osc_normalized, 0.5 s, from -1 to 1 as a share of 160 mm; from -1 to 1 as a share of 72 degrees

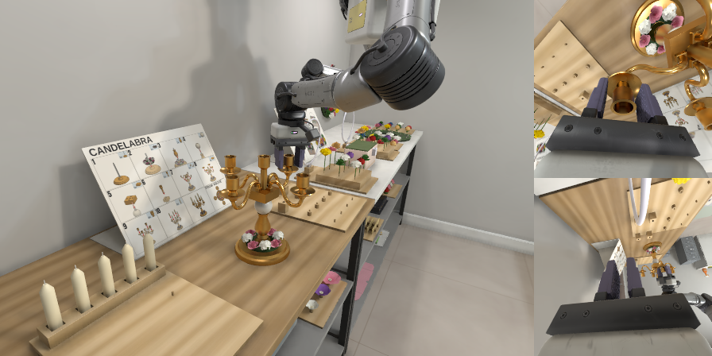R 222 -255 301, 28 49 -82, -86 50 0, 15. L 285 247 218, 1 2 -100, 95 30 2, 45. Base. Camera 333 1071 473, 1 -94 -34, -100 -2 2

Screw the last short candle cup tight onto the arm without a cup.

[0.000, 0.000, 0.000, 0.000, 0.000, 0.000, 0.69, 0.000, 0.000, 0.000, 0.000, 0.000, 0.000, 0.24, 0.000, 0.000, 0.000]
